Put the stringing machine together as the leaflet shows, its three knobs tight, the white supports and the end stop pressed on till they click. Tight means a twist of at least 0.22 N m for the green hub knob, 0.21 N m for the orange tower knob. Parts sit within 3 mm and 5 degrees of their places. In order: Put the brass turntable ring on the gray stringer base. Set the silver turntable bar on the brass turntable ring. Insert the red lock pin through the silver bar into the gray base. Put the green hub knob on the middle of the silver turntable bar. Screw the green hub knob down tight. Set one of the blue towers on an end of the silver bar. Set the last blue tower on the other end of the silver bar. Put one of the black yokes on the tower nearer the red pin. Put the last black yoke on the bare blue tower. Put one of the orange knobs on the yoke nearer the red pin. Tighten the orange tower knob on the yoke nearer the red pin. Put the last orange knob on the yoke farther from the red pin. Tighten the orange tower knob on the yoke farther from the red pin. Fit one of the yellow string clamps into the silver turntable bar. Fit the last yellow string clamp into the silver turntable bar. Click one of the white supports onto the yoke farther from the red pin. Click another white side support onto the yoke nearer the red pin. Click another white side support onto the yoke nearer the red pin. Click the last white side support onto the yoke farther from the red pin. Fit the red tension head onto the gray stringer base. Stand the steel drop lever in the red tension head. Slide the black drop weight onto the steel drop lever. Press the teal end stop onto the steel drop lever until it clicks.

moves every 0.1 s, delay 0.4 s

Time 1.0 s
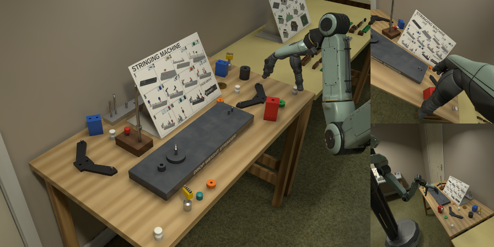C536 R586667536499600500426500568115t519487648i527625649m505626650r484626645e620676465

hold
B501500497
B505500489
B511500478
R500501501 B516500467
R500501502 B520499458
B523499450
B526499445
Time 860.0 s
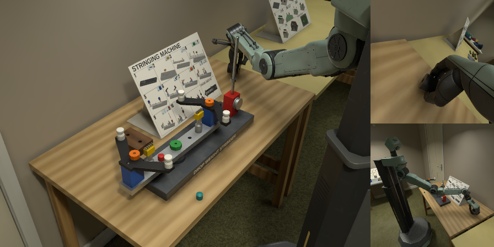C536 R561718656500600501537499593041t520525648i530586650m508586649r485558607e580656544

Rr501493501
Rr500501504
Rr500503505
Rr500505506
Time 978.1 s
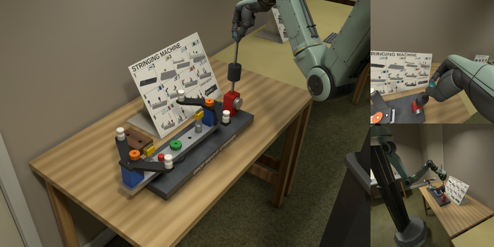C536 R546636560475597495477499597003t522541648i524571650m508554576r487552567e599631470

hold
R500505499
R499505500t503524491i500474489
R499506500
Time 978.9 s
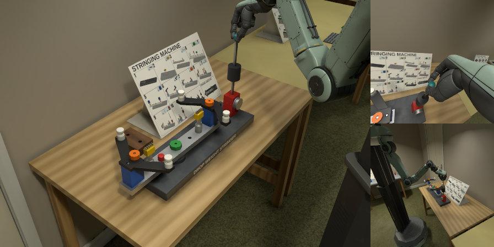C536 R546636560475597495477499597002t522541648i527571650m508554576r487552567e599631469

Rt498491503i495508503m500499514r500496512
R500500500t501494503
Rt502505499i501497499m500500508r500498507
Rt502521493i503482493m500500497r500501498
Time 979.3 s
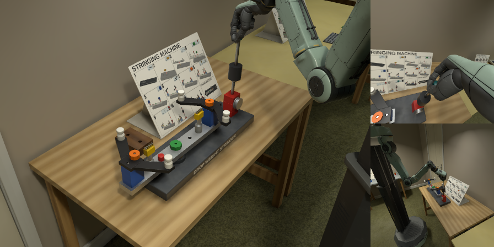C536 R546638560475597495477500597000t521549646i526561647m508554576r487552567e599631469

Rt503525490i504478490r500500496
Rt502517493i503484493m500500496r500500497
Rt502514494i502487494
Rt500501499i499500499m500500502r500500501
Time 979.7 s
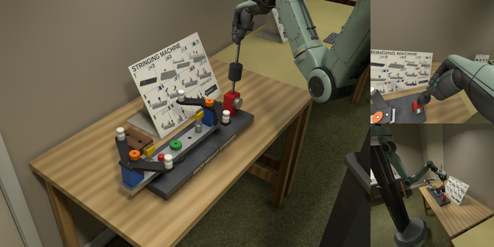C536 R546638560475597495477500597000t520548647i523564648m508553588r487548578e599631469

Rt500484502i498516502r500500504
Rt499477502i497522502m500501504r500500505
Rt499480502i497520502m500500503
hold
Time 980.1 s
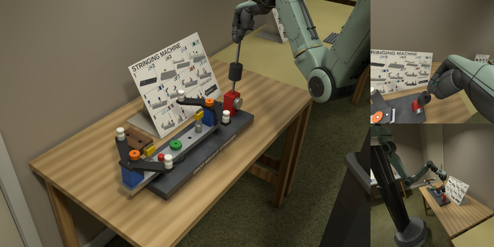C536 R546638560475597495477499597000t520550646i523563648m508553583r487549574e599631469

Ri499502500m500500502
hold
Ri500499500
hold
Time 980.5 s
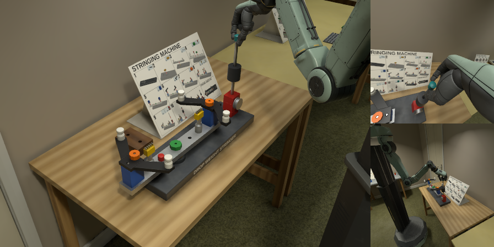C536 R546638560475597495477499597022t519528649i520585650m508553588r487549579e599631469

hold
hold
hold
hold
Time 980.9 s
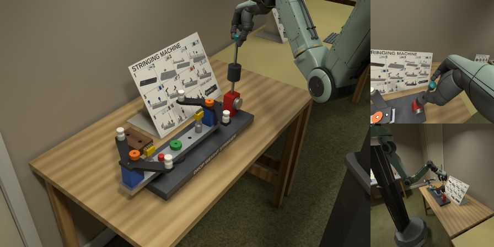C536 R546638560475597495477499597024t519526649i519586650m508553589r487549579e599631469

hold
hold
hold
hold
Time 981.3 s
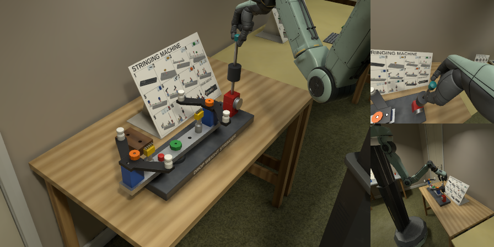C536 R546638560475597495477499597024t519526649i519586650m508553589r487549579e599631469

R501499500
R503499501
R504498501
R504498501
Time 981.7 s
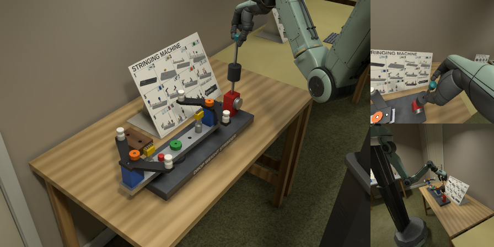C536 R546638560475597495477499597024t519526649i519586650m508553589r487549579e599631469

R504497502
R504497502
R504497501
R503498501
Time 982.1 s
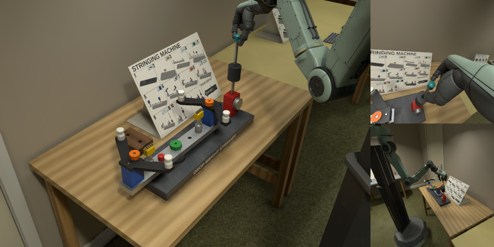C536 R547637560475597495477499597024t519526649i519586650m508553589r487549579e600631469

R503498501
hold
R501499500
hold
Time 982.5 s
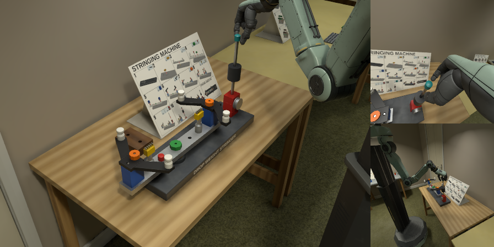C536 R549636561475597495477499597024t519526649i519586650m508553589r487549579e600631470

hold
Rt500502500i500497500
R499500500i500498500
R497500499t501506499i501494499m500500499r500500499
R496500498t500501500i500498500m499500500r500500501
R496500498t500501500i500498500r500500501
R497500498t500504499i500495499m500500499r500500499
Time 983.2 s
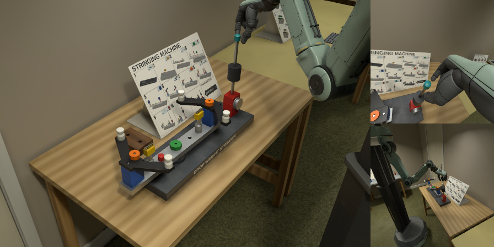C536 R549636561475597495477499597023t519527649i520585650m508553589r487549579e600631470

R497500499t500501500i500499500m500500501r500500499
R498500499i500501500r500499500
Rm500500501r500500501
hold
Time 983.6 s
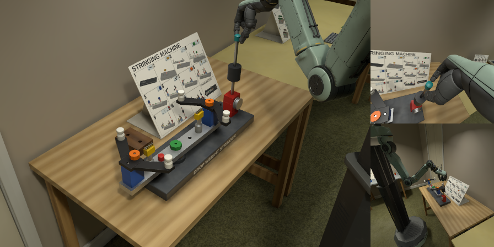C536 R548636560475597495477499597018t519530649i520581650m507553589r487549580e599631470

hold
Rt500503500i500497500
Rt500505500i500496500
Rt500505500i500496500
Rt500504500i500496500
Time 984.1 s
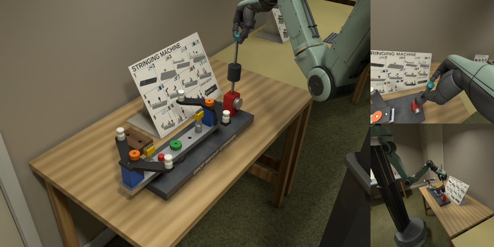C536 R547636560475597495477499597017t519531649i520581650m508553590r487548580e599631469

Rt500504500i501496500
Rt500504500i501495500
Rt500500499i500499500
Rt500504499i500496499m500500499r500500499
Rt501508498i501492498m500499496r500500496
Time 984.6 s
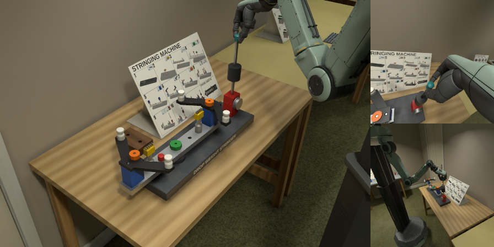C536 R547636560475597495477499597009t520536649i521576650m508553590r487548580e599631469

Rt501510498i502491497
Ri501491497m500500496r500500496
Rt500510497i501490497m500500496r500500497
Rm500500496r500500497
Rm500500496r500501497
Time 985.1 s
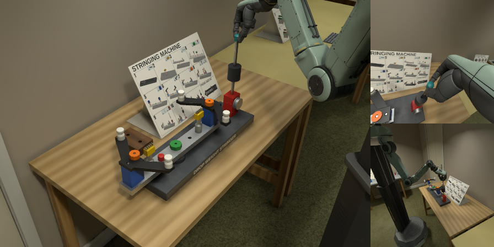C536 R547636560475597495477499597006t520538648i521574650m508552587r487549577e599631469

hold
Rm500500496r500501497
hold
Rm500501497r500501497
